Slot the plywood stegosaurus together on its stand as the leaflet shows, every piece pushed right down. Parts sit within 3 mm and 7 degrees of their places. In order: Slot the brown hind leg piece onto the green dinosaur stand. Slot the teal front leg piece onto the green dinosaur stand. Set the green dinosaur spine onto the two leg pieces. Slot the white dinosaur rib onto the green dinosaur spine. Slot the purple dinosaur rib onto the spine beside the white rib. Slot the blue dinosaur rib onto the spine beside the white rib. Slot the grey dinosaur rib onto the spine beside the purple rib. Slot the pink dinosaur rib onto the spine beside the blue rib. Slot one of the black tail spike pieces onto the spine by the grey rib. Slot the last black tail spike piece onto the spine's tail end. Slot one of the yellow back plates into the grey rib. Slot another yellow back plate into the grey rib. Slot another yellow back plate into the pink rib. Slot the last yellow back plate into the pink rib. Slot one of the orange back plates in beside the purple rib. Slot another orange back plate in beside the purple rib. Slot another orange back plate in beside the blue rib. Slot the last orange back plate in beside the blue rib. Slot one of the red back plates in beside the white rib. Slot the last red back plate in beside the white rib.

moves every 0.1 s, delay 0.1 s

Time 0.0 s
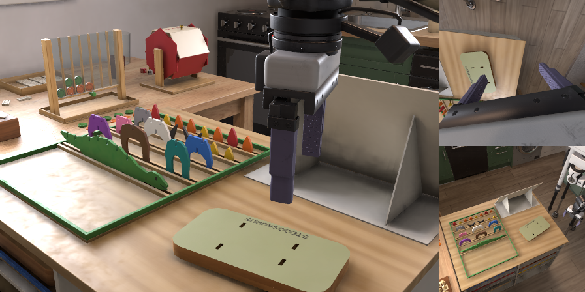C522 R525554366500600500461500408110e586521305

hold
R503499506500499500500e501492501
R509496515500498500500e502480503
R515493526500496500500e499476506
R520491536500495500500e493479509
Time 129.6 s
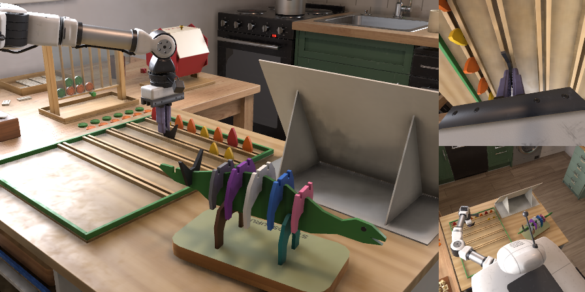C522 R467615564499600500433499426005e388540525

hold
R500498500
R500490499
R500479497500501500500
R502468487500505500500
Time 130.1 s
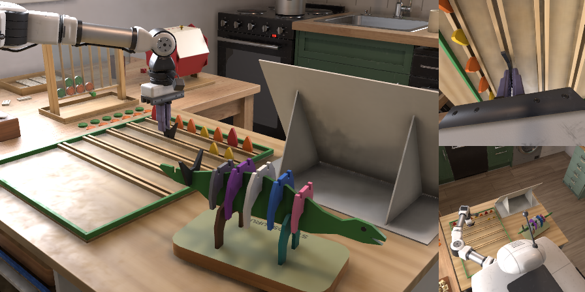C522 R467613564500600500433499426005e387539525

R505462474500510500500
R508464460500514500500
R509470452500516500500
R509476448499518500500
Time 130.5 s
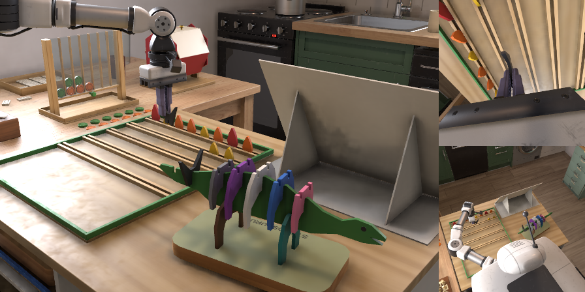C522 R469598552500600500422500437005e384531525

R509479446499519500500
R509481445499520500500
R510483444499520500500
R510485445499520501500
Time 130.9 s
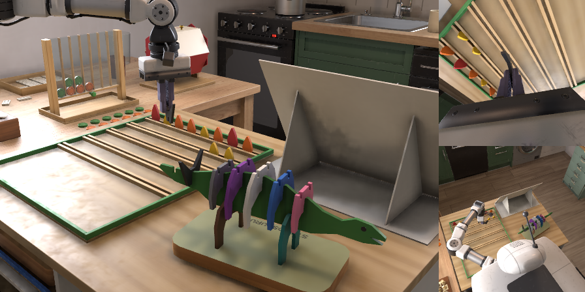C522 R473590530500600500408500460005e383525525

R510487445499520501500
R510489446500520500500
R510490446500520500500e519497498
R510492445499520500500e521500498
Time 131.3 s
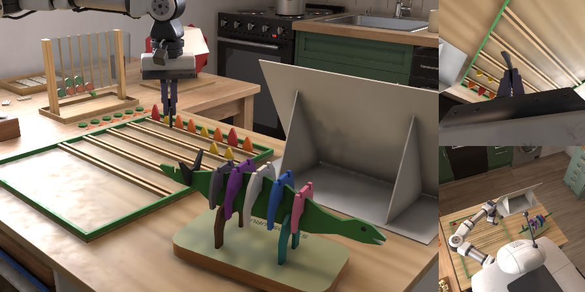C522 R477584508500600500401500488005e388521524

R510494445499520500500
R509494445499520500500
R509493445500520500500
R509494445500520500500
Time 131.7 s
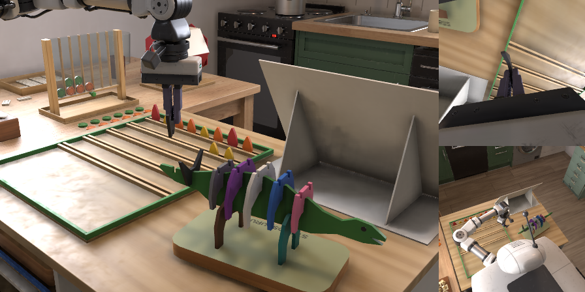C522 R482581485500600500401500516005e398520523

R509496446500520500500
R508498449499518500500
R507500454499516500500
R506503464499513500500
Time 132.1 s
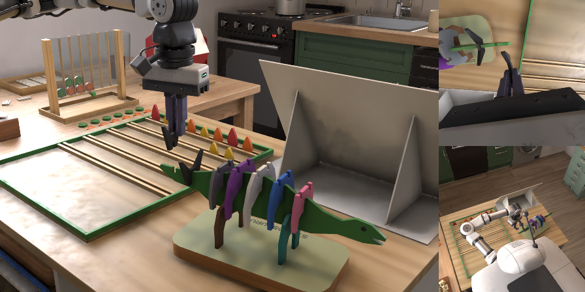C522 R485580463499600500409500542005e412519519

R505505475500509500500
R503506487
R501505495
R500503499499501500500
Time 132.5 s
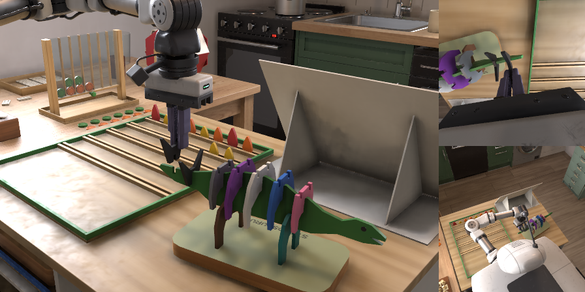C522 R487582454499600500414499552005e421520515

R500502500
R500501501500500500500
hold
R500500500
hold
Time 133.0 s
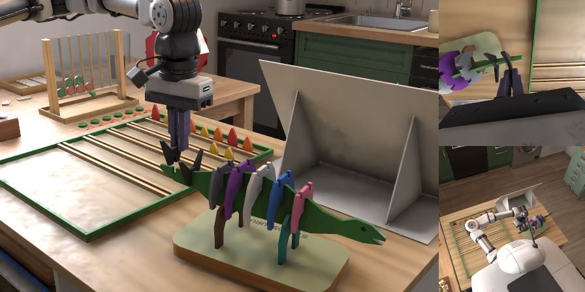C522 R487583454499600500415500552005e421521516

hold
R500501500
R501503501
R501505502
R501506501
R500506500
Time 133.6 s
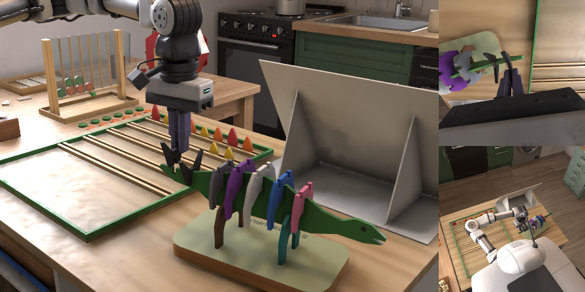C522 R487584455499600500415500552005e421521516

R500506500
R500506500
R500506500
R500506500
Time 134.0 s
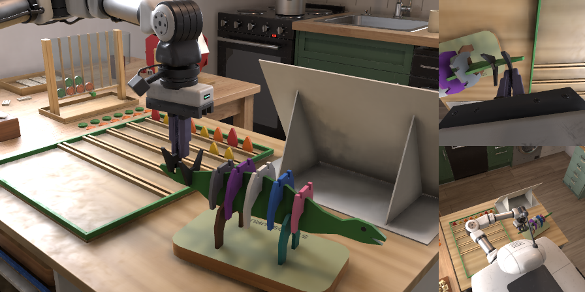C522 R487586455499600500415500552005e421522516

R500506500
R500506499
R500506499
R500504499
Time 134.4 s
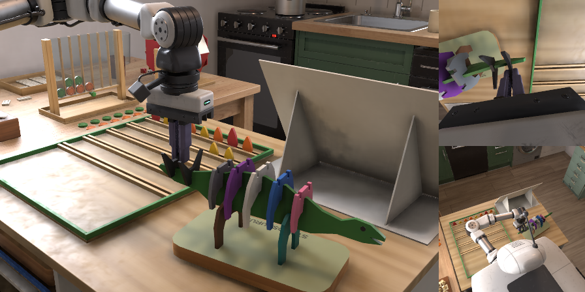C522 R487589455499600500415500552005e421523516

R500502500
hold
hold
R500502501
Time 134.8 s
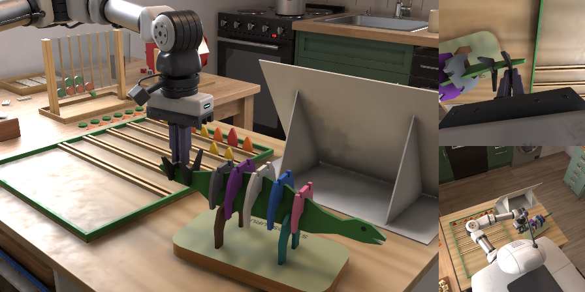C522 R487590454499600500415500552005e422524516

R500504501500500500516
hold
hold
hold
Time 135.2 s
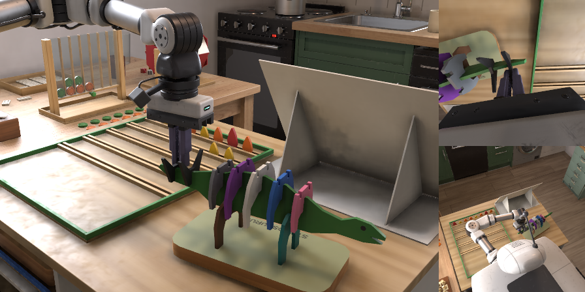C522 R487591455499600500415500552005e421525516

hold
hold
R500498500
R500490500
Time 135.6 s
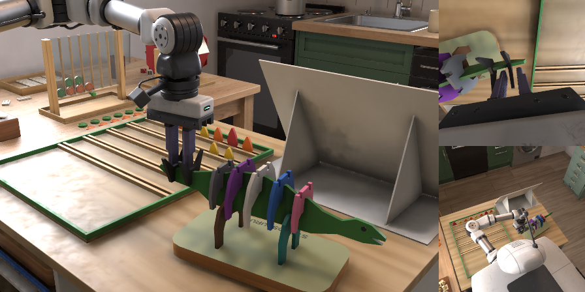C522 R487591455499600500415500552021e421525516

R501481500
R501474501500499500500
R501473504499497500500
R503479513497493501500
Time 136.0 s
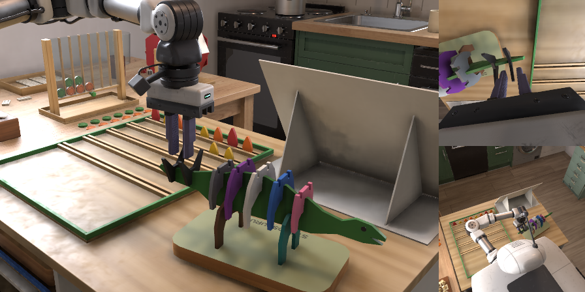C522 R488584455499600500415500552021e421521516

R505487521496489502500
R506493528495485503500
R506496531494483503500
R507499533493482502500
